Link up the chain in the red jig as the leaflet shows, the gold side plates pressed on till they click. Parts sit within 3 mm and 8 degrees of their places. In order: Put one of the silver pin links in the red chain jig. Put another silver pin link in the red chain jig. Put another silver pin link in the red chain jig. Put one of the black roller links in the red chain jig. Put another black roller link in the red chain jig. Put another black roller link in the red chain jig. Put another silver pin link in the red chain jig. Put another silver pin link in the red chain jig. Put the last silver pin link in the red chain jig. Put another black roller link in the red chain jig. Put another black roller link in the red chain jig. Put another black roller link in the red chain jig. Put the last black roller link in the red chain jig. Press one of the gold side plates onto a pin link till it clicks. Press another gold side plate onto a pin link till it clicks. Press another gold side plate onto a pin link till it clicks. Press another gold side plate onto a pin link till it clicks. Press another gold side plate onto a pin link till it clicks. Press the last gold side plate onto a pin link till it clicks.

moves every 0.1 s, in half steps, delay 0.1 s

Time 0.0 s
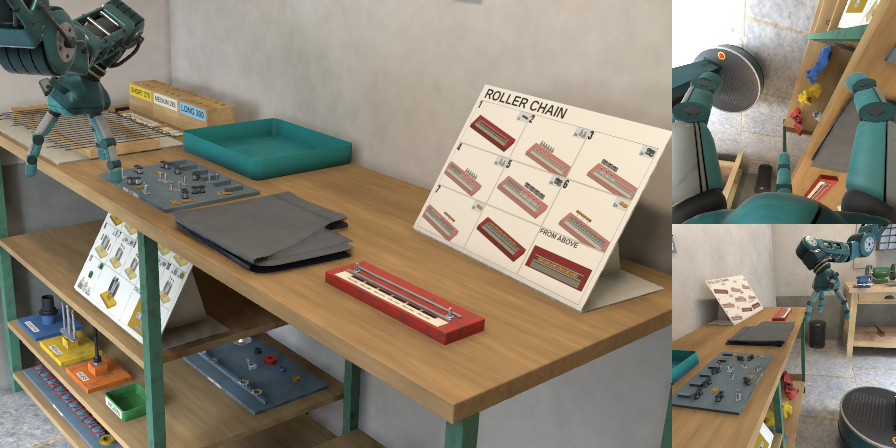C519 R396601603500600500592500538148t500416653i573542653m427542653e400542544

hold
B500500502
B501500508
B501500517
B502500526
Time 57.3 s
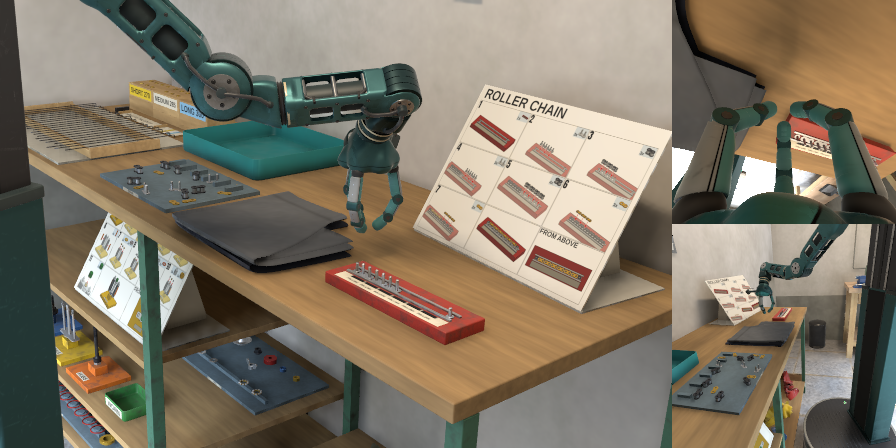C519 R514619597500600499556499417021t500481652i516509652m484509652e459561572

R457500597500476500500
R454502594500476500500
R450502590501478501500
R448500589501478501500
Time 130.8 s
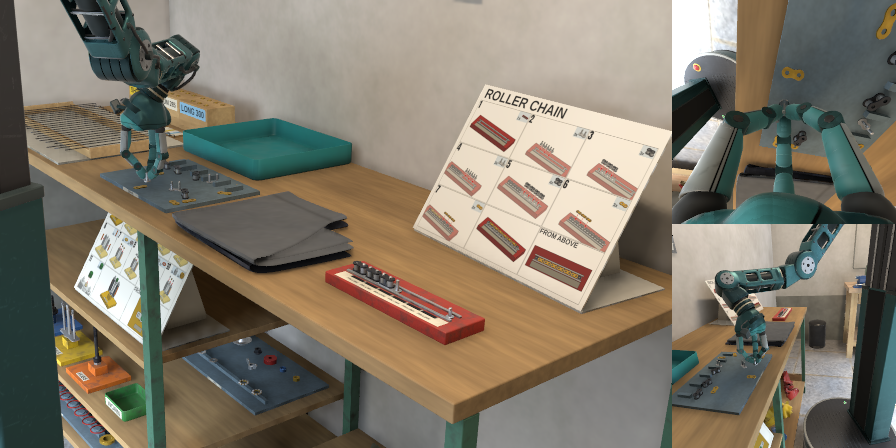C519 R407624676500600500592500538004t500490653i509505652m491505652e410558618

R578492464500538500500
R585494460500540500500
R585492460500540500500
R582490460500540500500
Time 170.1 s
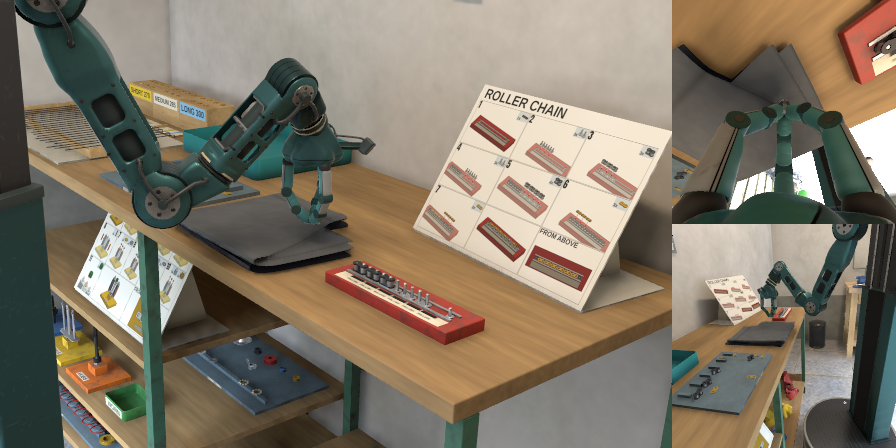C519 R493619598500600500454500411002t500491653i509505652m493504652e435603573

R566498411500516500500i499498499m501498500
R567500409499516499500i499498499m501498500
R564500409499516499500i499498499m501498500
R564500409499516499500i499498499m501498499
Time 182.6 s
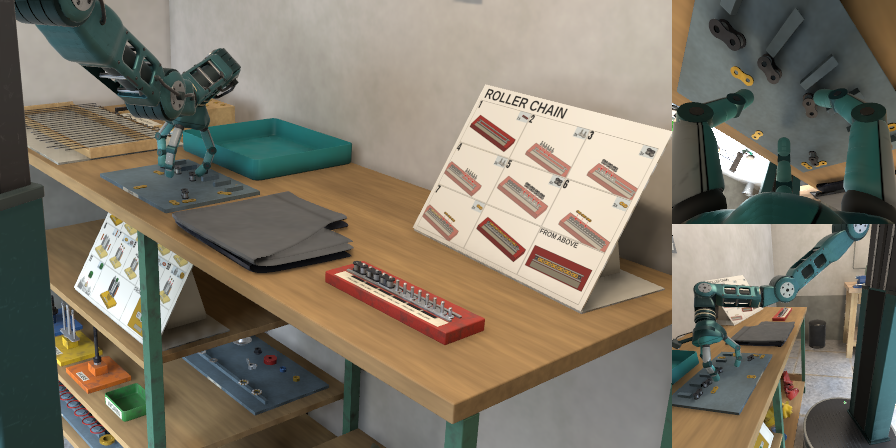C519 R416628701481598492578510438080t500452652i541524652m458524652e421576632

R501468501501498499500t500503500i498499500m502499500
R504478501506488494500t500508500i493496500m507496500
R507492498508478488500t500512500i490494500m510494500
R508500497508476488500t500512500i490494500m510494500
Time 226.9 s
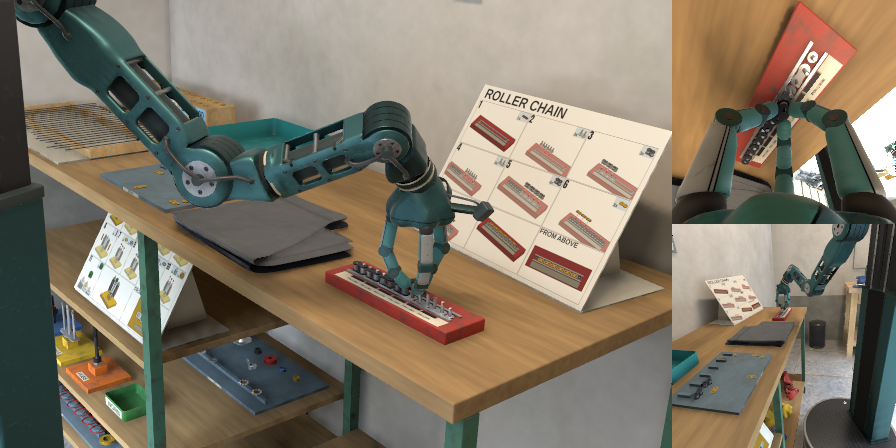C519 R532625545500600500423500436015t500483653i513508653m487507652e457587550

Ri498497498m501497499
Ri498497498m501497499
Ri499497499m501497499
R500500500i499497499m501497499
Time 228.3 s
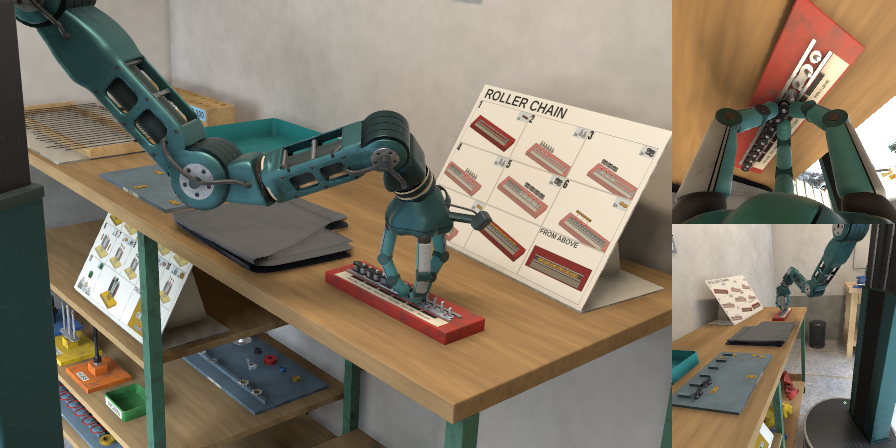C519 R532628545500600500422500438015t500483652i513508652m487508652e457588551

R496502496i498497499m502497499
Ri498497499m502497499
Ri498497499m502497499
R500500500i498497499m501497499
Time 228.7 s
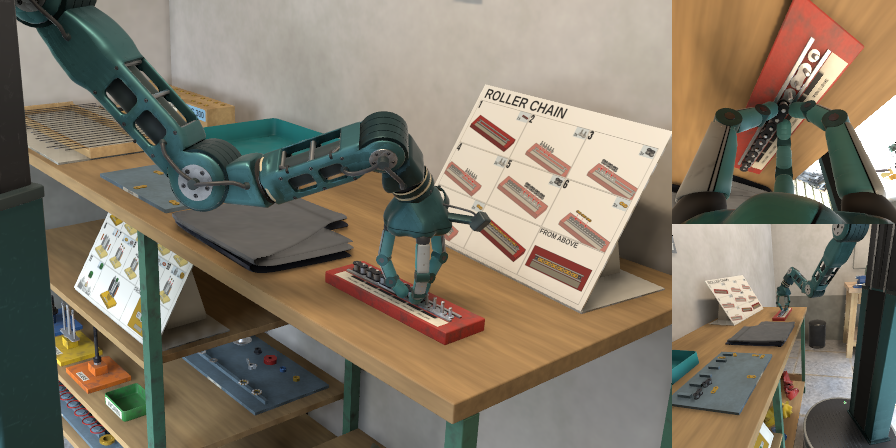C519 R531628545500600500422500438015t500483653i513508653m487507652e456588550

R503500503i498497499m501497499
Ri498497499m501497499
Rt500503499i499498499m501498499
Rt500501500i500499500m500499500
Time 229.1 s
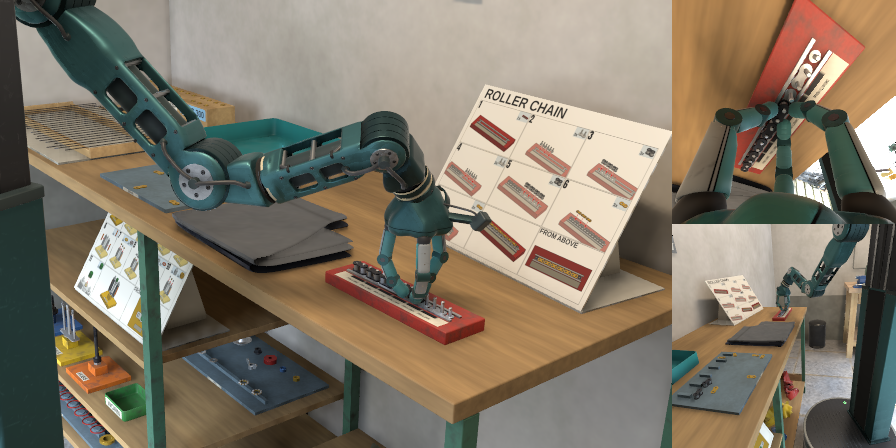C519 R532628545500600500422500438015t500483653i513507653m487507652e456588551

Rt500499500i501500500m499500500
Rt500499500i501501500m499501500
Rt500498500i502501500m498501500
Rt500497500i503501500m498501500
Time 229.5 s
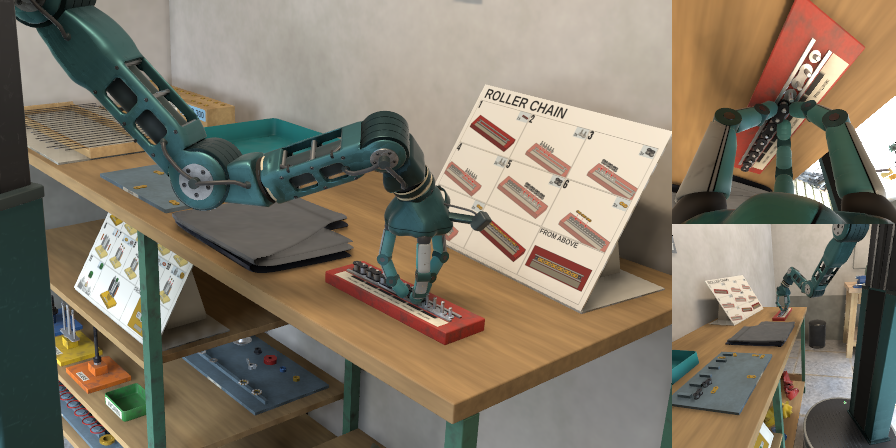C519 R532628545500600500422500438017t500482653i514508653m486508653e456588551

Rt500496500i504502500m496502500
Rt500498500i504502500
hold
Ri501501500
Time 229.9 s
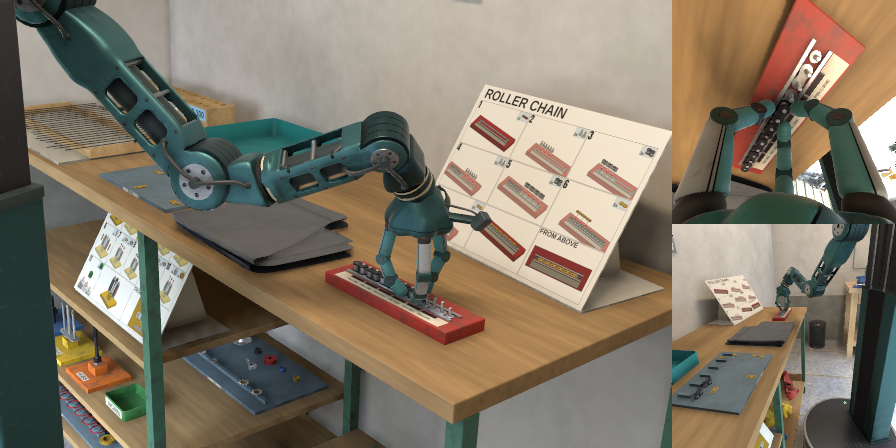C519 R532628545500600500422500438024t500478653i517510653m483510652e456588551

R500498500
R500486500
R500470500i501500500
R500456500
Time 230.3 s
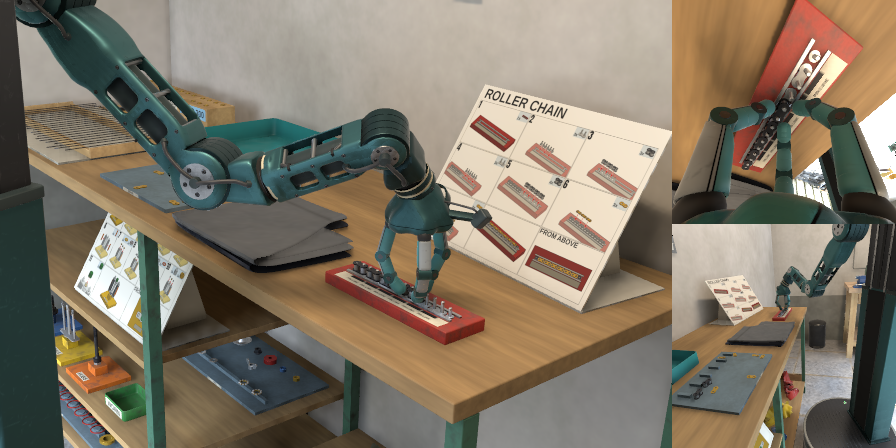C519 R532627545500600500422500438026t500479653i518510653m482510653e457588551

R500452500
R500466500
hold
hold
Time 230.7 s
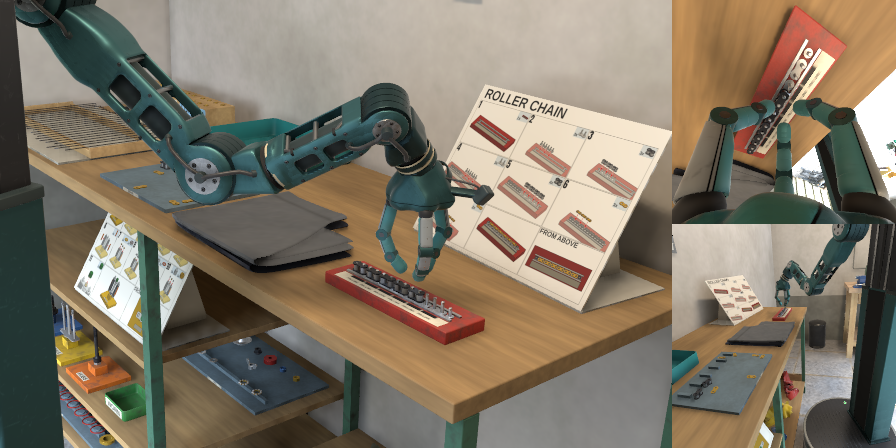C519 R532619545500600500422500438026t500479653i519511653m482510653e459586550

hold
hold
R484494523500492500500t500503499i497498499m503498499
R466492548500482500500t500507497i493496497m507496497
R449494573500474500500t500503499i497498499m503499499
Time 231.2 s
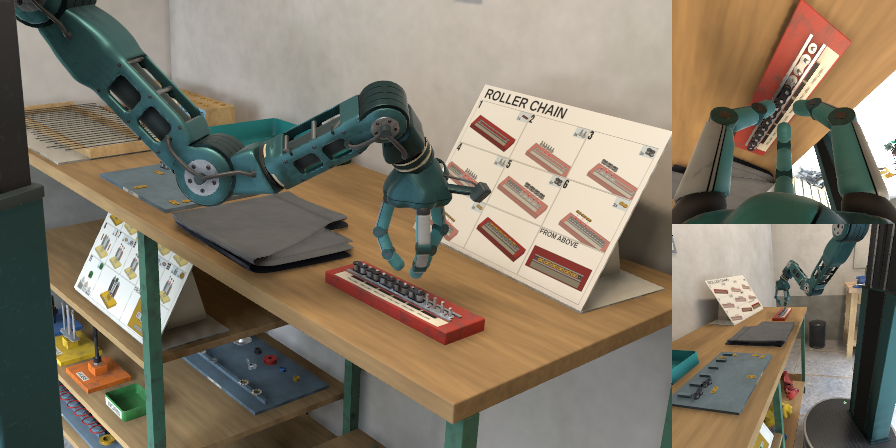C519 R530618548500600500424500435024t500480653i518510652m483510652e458587551

R441494585500472500500t500499501i500500501m499501501
R434496592501472501500
R434498592501472501500t500498501i502501501
R434500592500472503500
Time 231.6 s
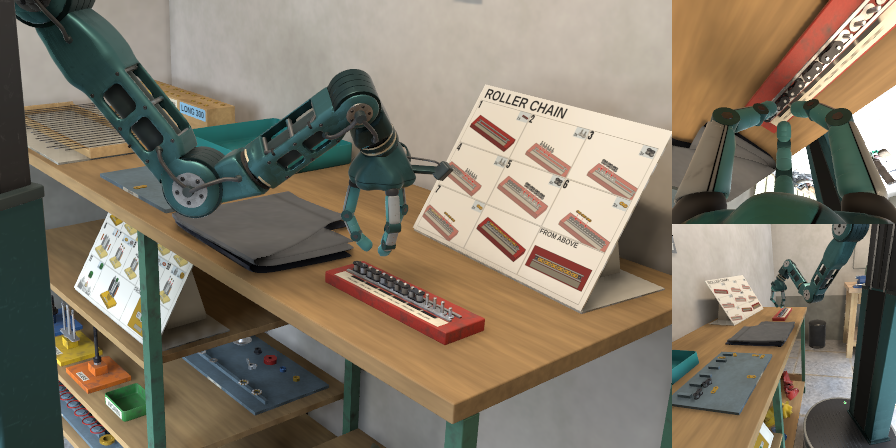C519 R517617566501600500439500421021t500481653i516509652m484509652e451594558

R434500592500472503500
R436500593501472501500
R436500593501472501500
R434502592501472501500
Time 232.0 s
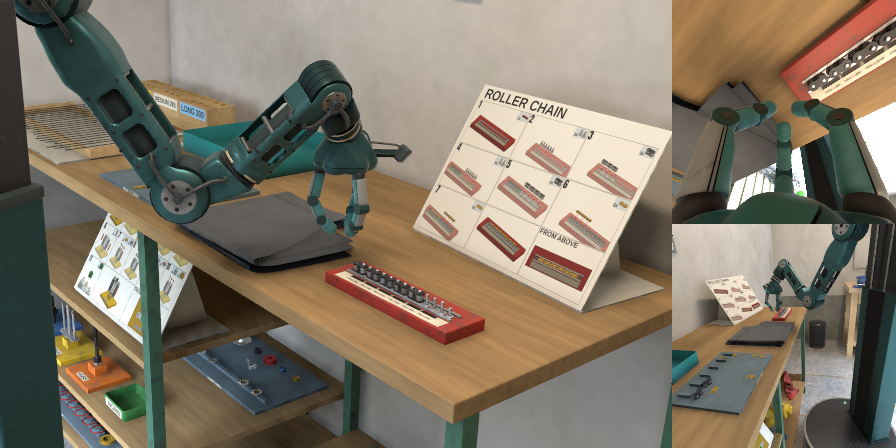C519 R504617585501600500456500410022t500480653i516510652m484509653e444599566

R434502592501472501500
R434502592501472501500
R434502592501472501500
R434502592500472500500
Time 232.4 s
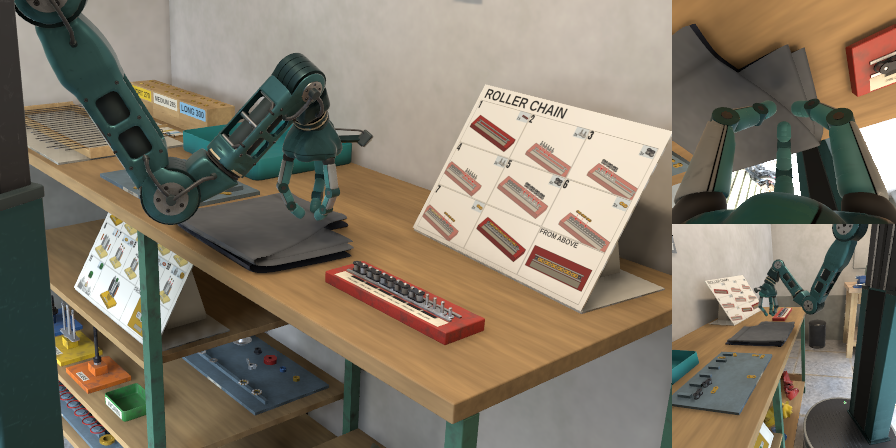C519 R490617605500600500475500403022t500480653i517510652m484509653e437602574

R437502592500472500500
R436504591501472501500
R436504591501472501500
R434502592501472501500
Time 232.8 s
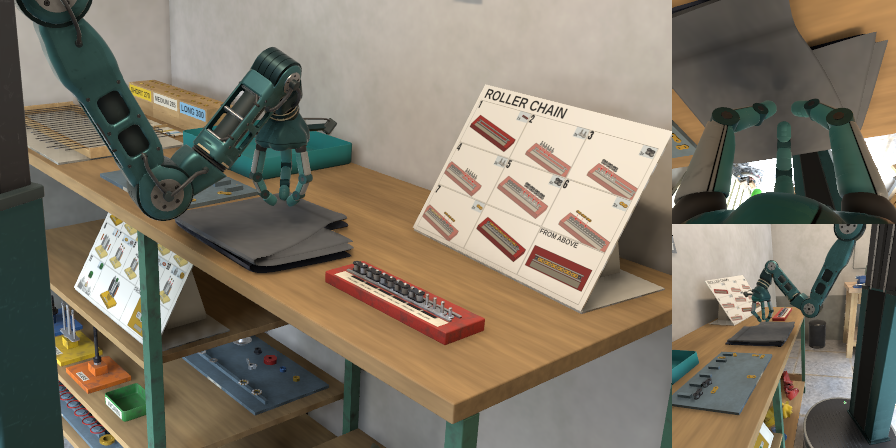C519 R476618624501600500496500400022t500480653i517510652m484509653e432604582

R436502594501472501500
R436502594501472501500
R436504591501472501500
R436504591501472501500
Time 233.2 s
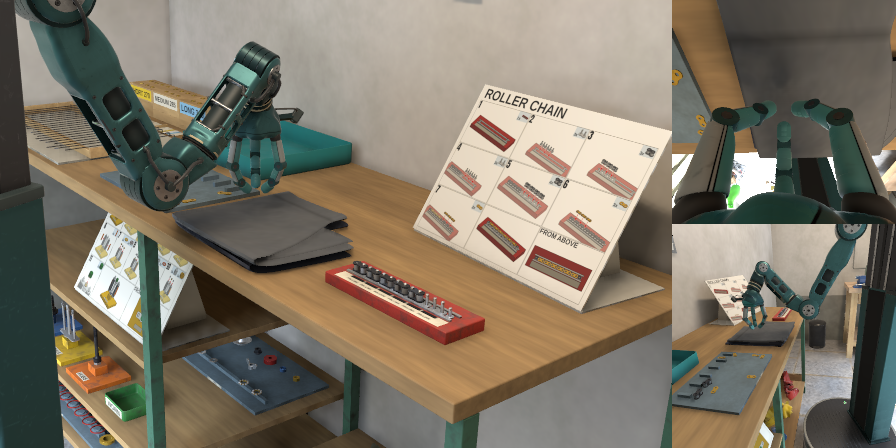C519 R462619643500600499516499401022t500480653i517510652m484509653e428603590

R434504592501472501500
R434504592500472500500
R437504592503472500500
R437504592503472500500
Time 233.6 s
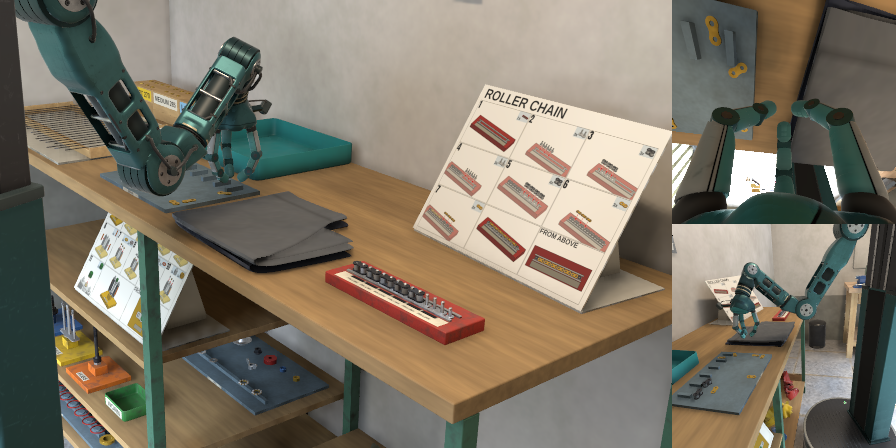C519 R449620662500600499536499407022t500480653i517510652m484509653e425600600

R436504591501472501500
R434504592501474501500
R434506592501472501500
R436506591503472500500
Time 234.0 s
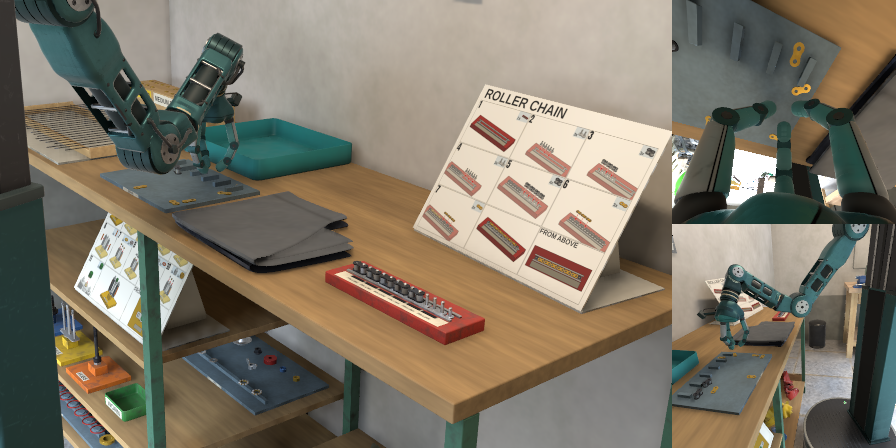C519 R435621682500600499554499416022t500480653i517510652m484509653e421594612

R436506591503472500500
R437506592503472500500
R439508591501472501500
R445510581501476501500
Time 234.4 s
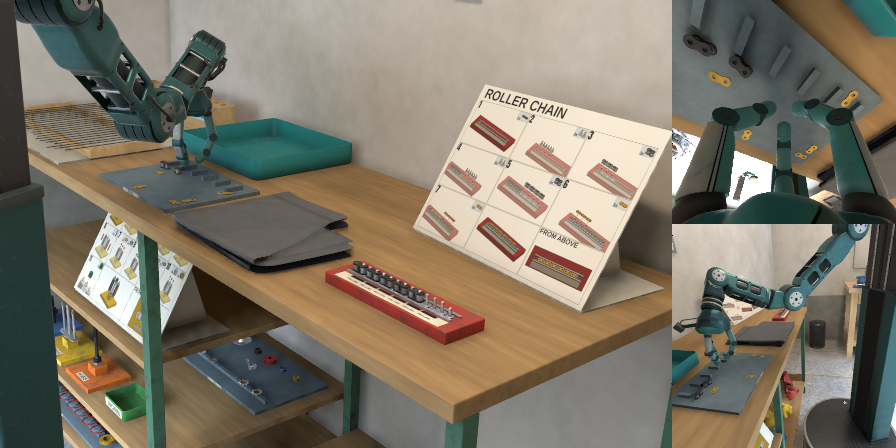C519 R421622701500600499570499429022t500480653i517510652m484510653e417584626

R455510568503478500500
R470508546503484500500
R482504527503492500500
R495502511
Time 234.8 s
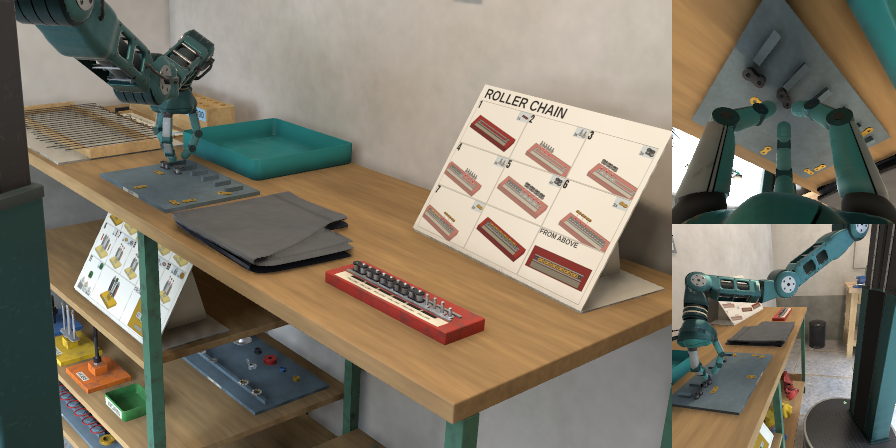C519 R412624713500600499579499439022t500480653i517510652m484510653e414570637

hold
hold
hold
hold
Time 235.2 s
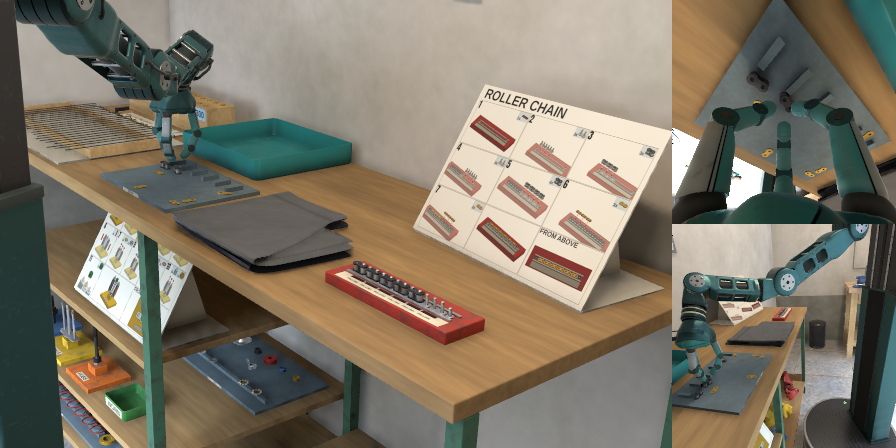C519 R412624714500600500579500439022t500480653i517510652m484510653e413569639

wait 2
R500516500500502500500
R500532500500504500500
R499534499
R499526499500502500500
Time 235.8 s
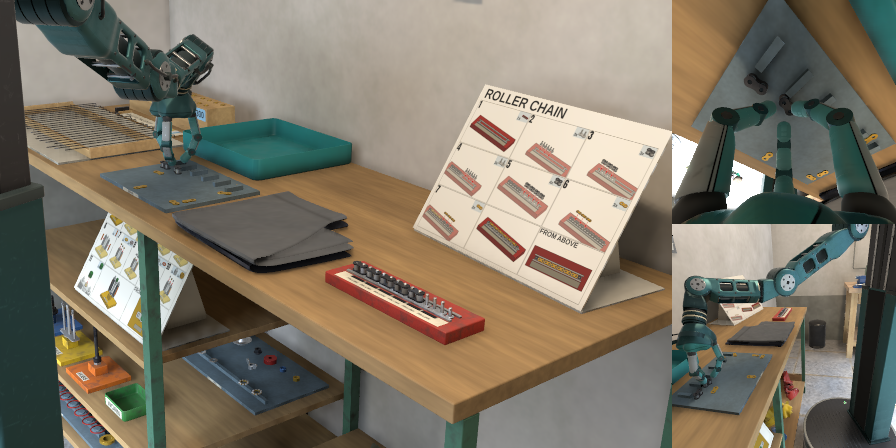C519 R412628714500600500578500438022t500480653i517510652m484510653e413569638

R500516500
R500508500
hold
hold
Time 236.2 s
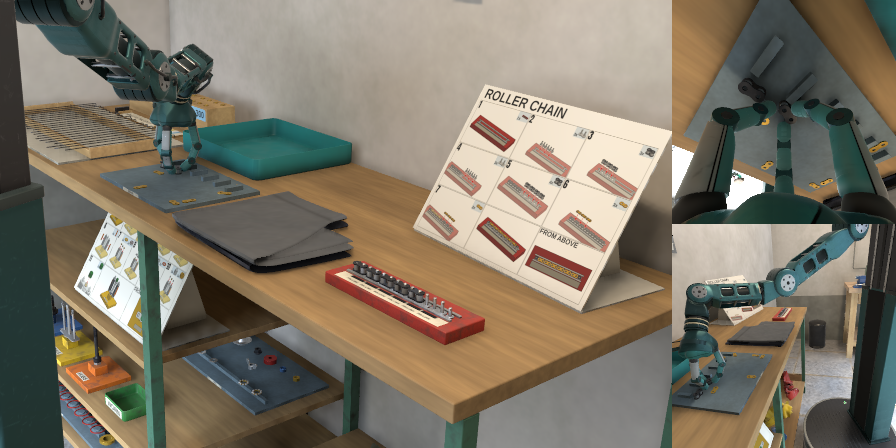C519 R412632714500600500578500437022t500480653i517510652m484510653e413569638

Rt500503500i498499500m503498500
Rt500506500i496498500m505497500
hold
Rt500506500i496497500m505497500
Rt500502499i497498498m503498498
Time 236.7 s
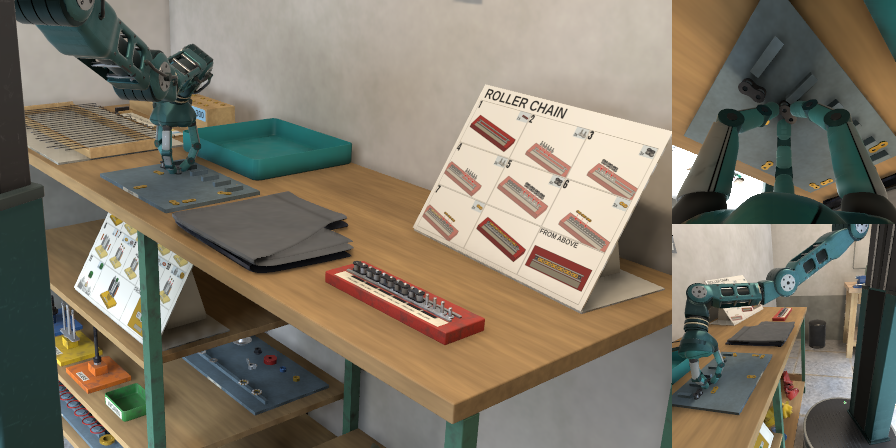C519 R412631714500600500578500437016t500485653i515509653m486508653e413569638

Rt500502498i495497497m504498497
Rm504498497
Ri496498498
Rm503499499
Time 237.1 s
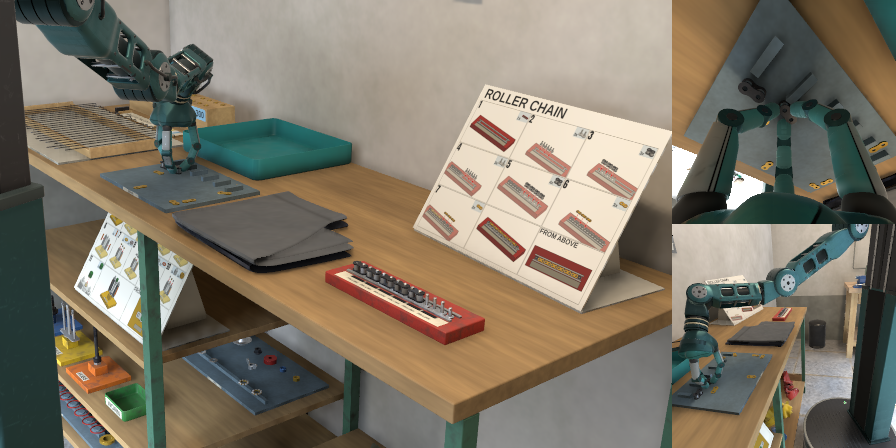C519 R412632714500600500578500437015t500485652i515509653m487507652e413569638

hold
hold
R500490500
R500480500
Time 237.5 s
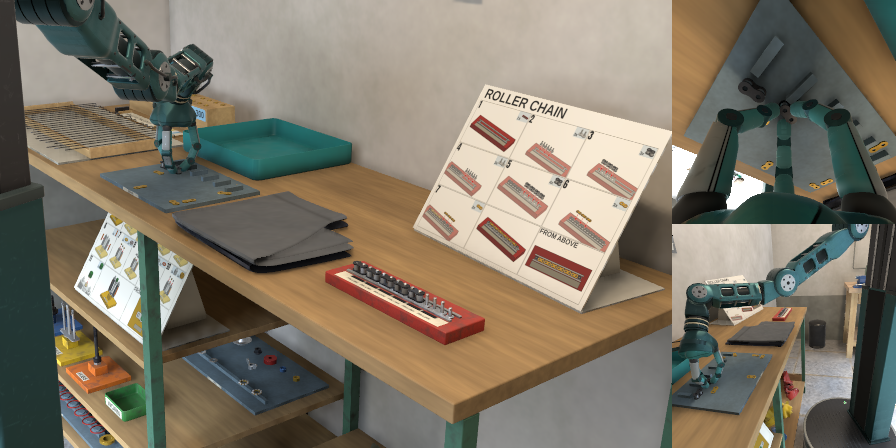C519 R412631714500600500578500437015t500485652i515509653m487507653e413569638

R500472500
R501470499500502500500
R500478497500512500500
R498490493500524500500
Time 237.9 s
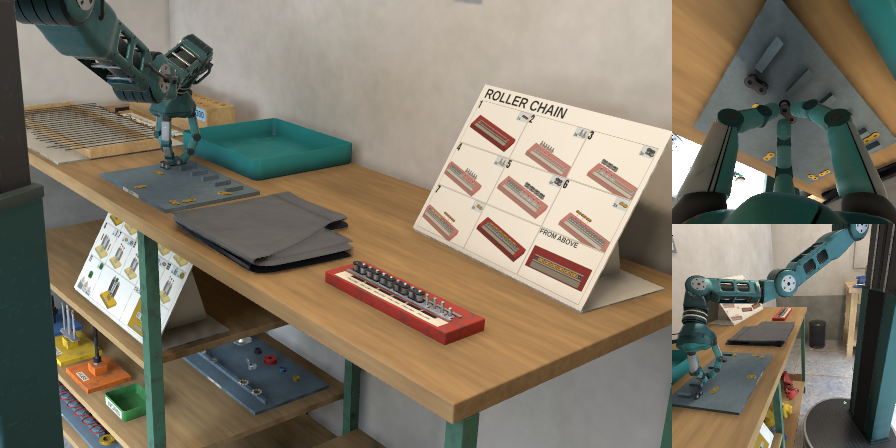C519 R412626714500600500577500436015t500486652i515509653m487507652e413570638

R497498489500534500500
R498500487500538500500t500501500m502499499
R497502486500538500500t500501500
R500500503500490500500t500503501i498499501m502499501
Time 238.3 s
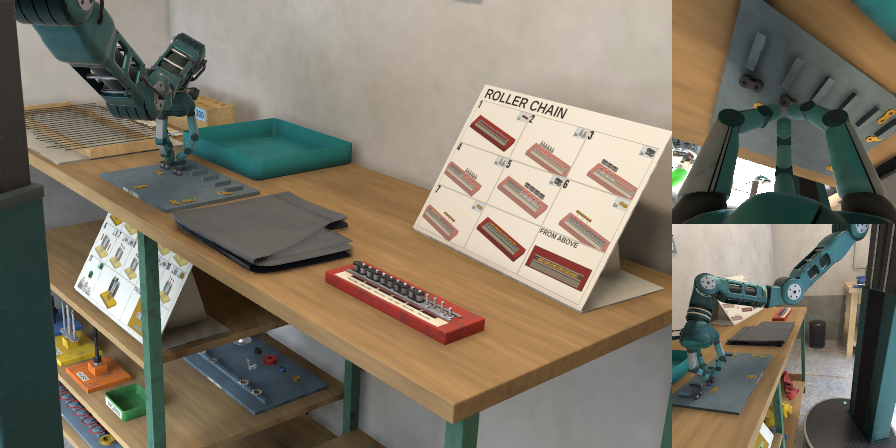C519 R412625712500600500559500420009t500487651i512507651m490506651e411577634

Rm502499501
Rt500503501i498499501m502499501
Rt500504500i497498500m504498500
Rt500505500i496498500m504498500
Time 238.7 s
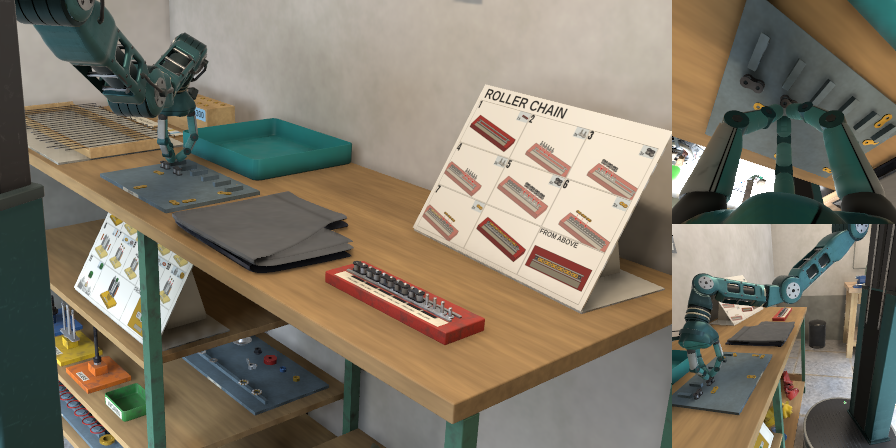C519 R412625713500600500565500424004t500490653i510506652m492505652e412575634

R499498499500498500500t500495500i503502500m495503500
R501498499500488500500t500488500i509505500m490506500
R501498499500478500500m490506499
R504498498500470500500t500492500
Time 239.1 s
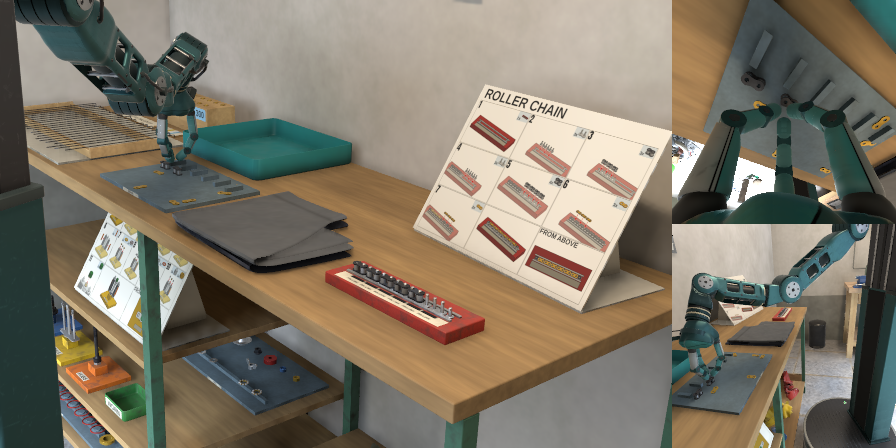C519 R412625712500600500570500428014t500484653i513507652m487507652e412575635

R503498497500468500500m496502500
R503498497500468500500
R503498497500468500500
R503498497500472500500
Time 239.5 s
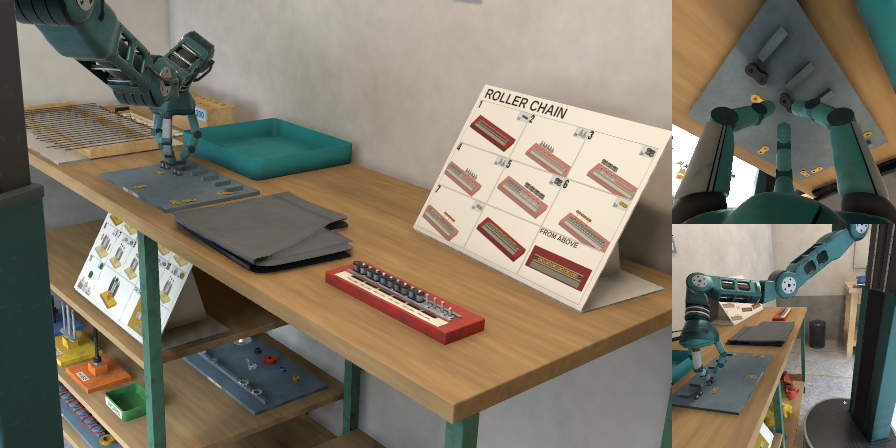C519 R412625712500600500584500446025t500479653i517510652m482510652e414571637

R503498497500476500500
R500500497500484500500
R501498499500492500500
hold
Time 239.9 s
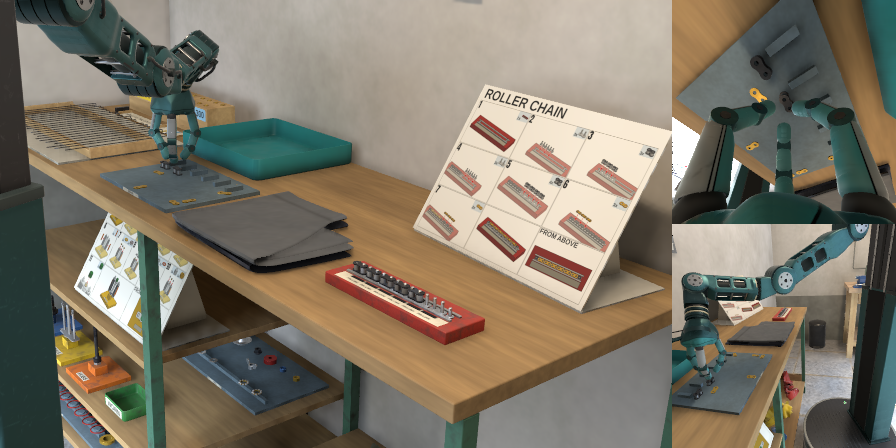C519 R413625711500600501591500459025t500479653i517510652m482510652e415567639

hold
hold
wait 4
R499516499
R499532499
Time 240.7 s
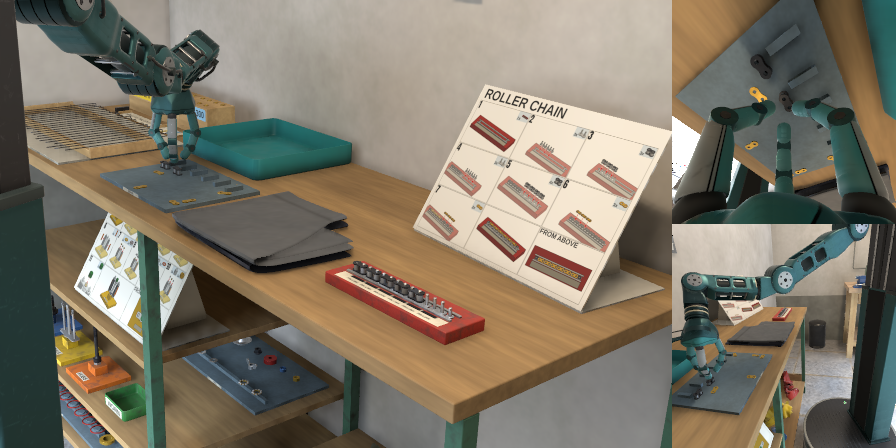C519 R413624711500600500591500460025t500479653i517510652m482510652e415567639

R499536499
R501526501500500500500
R501516501
hold
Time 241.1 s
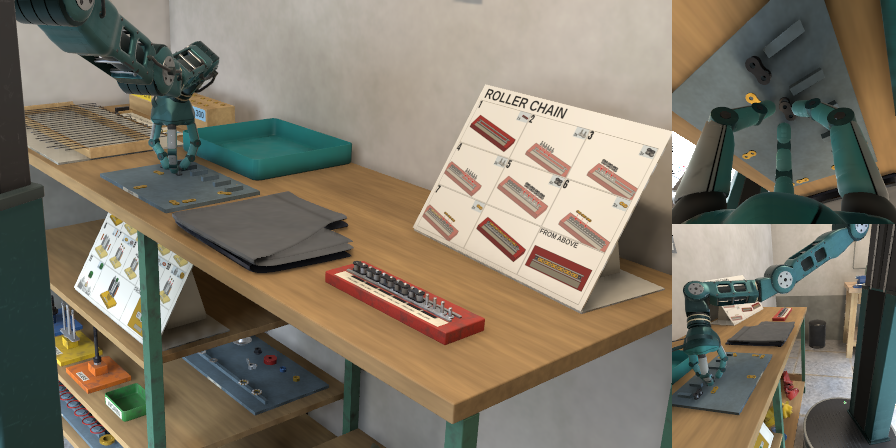C519 R413631711500600500591500460025t500479653i517510652m482510652e415566640

R500502500500500500500
hold
hold
hold
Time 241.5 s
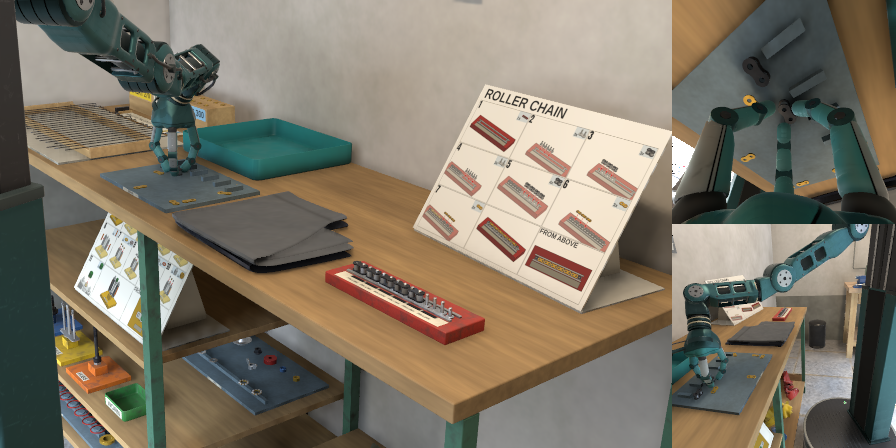C519 R413632711500600500591500459025t500479653i517510652m482510652e415565640

Rt500506500i496498500m504498500
hold
Ri496498500m504498500
Rt500506500i496497500m504498500
Rt500501500i499500500m504497500
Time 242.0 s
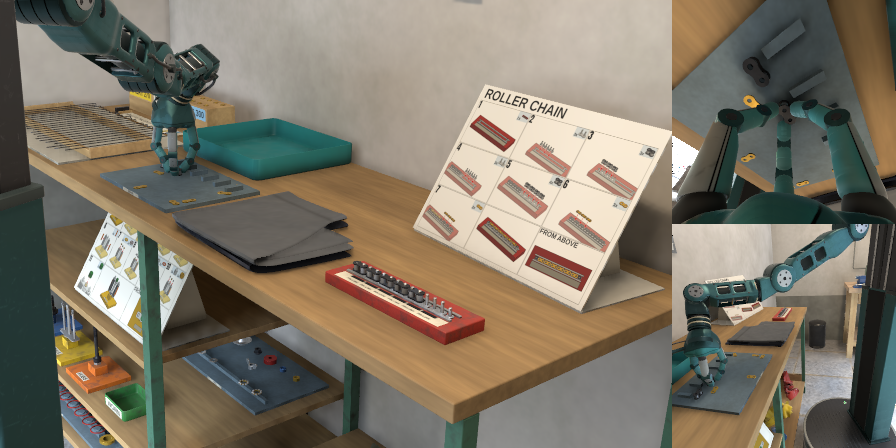C519 R413632711500600500591500459017t500484653i515509653m485509653e415565640

Rt500503498i496497498m504498498
R500500500i495497497
Rt500503498m502499498
Ri496497498
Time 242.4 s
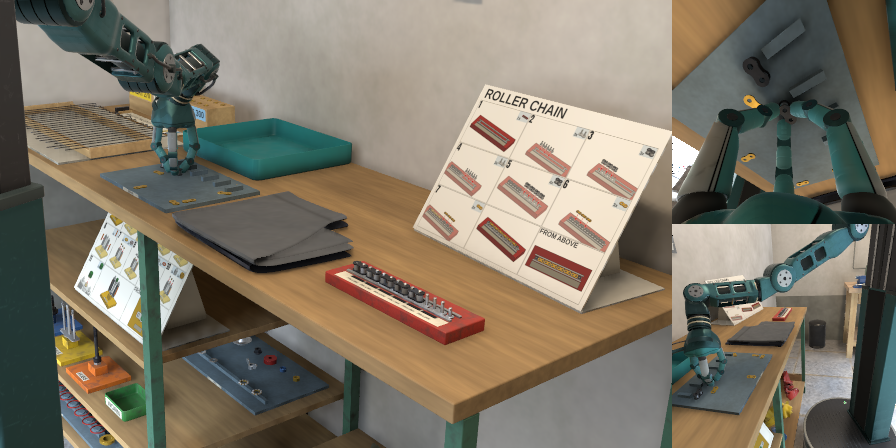C519 R413632711500600500591500459015t500486652i515508653m487508652e415566640

hold
hold
R500490500
R500480500
R500470500
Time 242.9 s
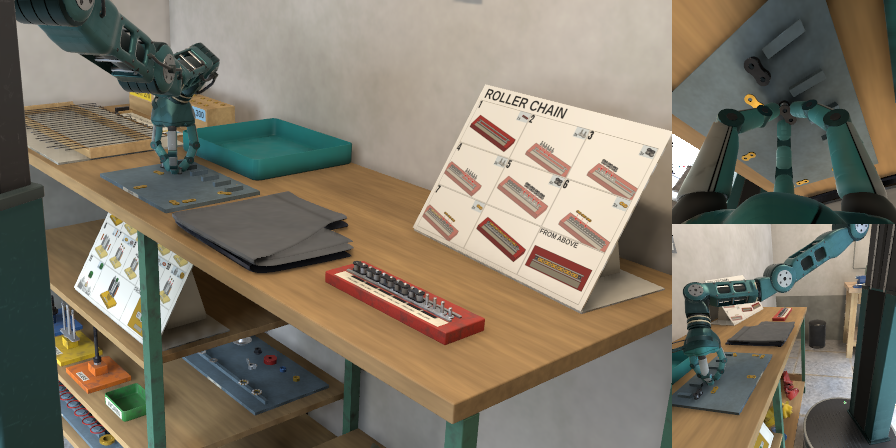C519 R413630711500600500591500460015t500486652i515508653m487508652e415566640

R500468500500502500500
R499478499500512500500
R498492496500522500500
R497500494500530500500
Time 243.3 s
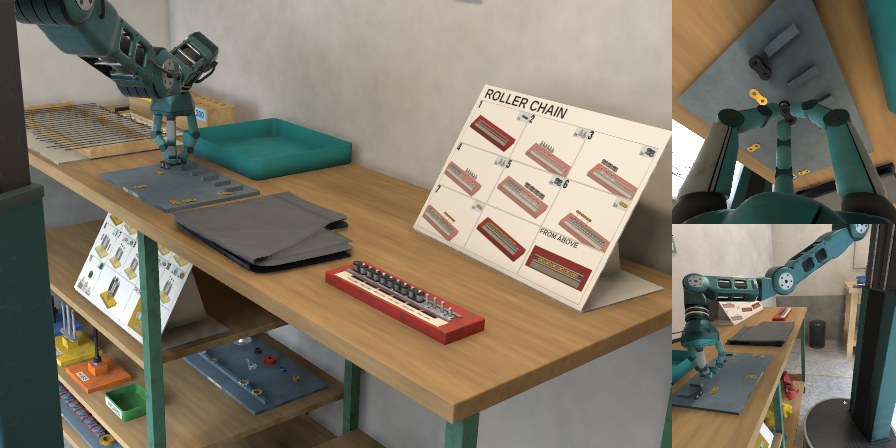C519 R412625711500600500589500454015t500486652i515508653m487508652e415568639

R498500496500534500500
R497500494500536500500
R497500494500536500500
R498502493500534500500
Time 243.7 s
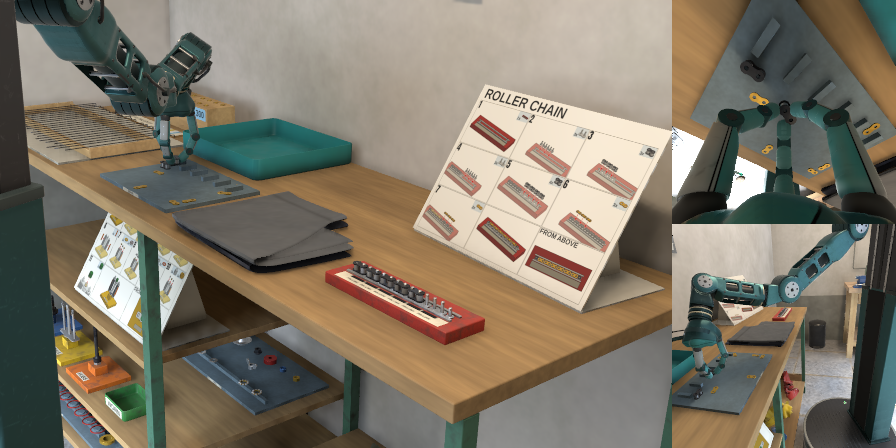C519 R412625710500600500575500434015t500486652i515508653m487508652e413575634

R500502494500534500500
R497500494500534500500
R496500496500534500500
R497500494499536499500
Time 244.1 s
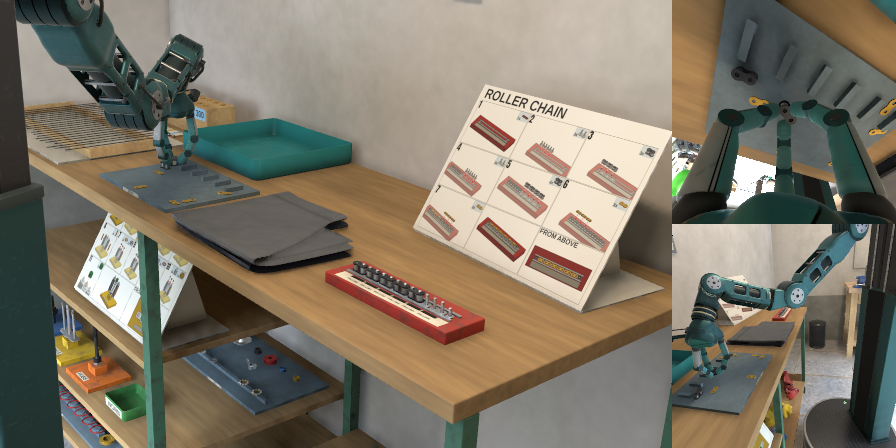C519 R412625709499600500557500418015t500486652i515508653m487508652e411580631

R498500496500536497500t500502499i495497497m502500499
R498500496501532499500
R498500496500526500500
R498500496500518500500
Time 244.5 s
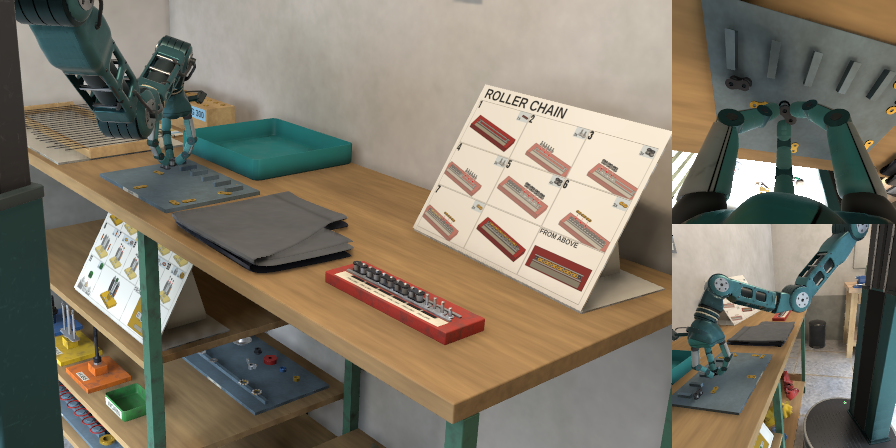C519 R411625708500600500535500406015t500486652i514508652m486508652e408584628

R500504497500510500500m502500499
R501518499m502500499
R500530500m502500499
R500532500m503500500
